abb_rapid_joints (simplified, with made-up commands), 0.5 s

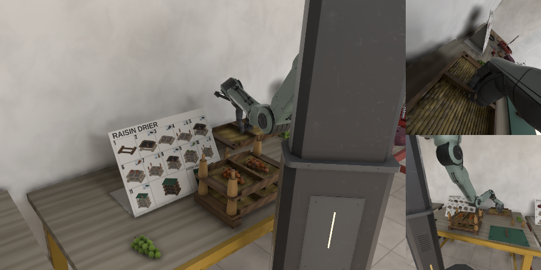R joints -28 29 70 -36 -88 71, 687 193 86, 0 0 -100, 70 -72 1, 7, tips 20 42 148, 31 68 150, 8 68 150, -13 51 68. Torso joints 679. Base. Camera -956 261 782, 91 7 -41, 9 -100 1
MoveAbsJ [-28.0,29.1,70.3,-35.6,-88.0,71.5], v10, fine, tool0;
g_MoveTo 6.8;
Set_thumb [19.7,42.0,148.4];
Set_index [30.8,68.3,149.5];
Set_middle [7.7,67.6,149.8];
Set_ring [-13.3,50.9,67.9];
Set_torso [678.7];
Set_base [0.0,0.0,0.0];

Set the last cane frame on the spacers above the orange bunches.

MoveAbsJ [-29.8,33.7,81.8,-35.8,-100.1,60.8], v300, fine, tool0;
g_MoveTo 0.0;
Set_thumb [21.6,59.1,142.7];
Set_index [28.9,60.2,147.3];
Set_middle [7.5,59.1,145.9];
Set_ring [-13.3,52.3,67.5];
Set_base [-0.1,0.0,0.0];
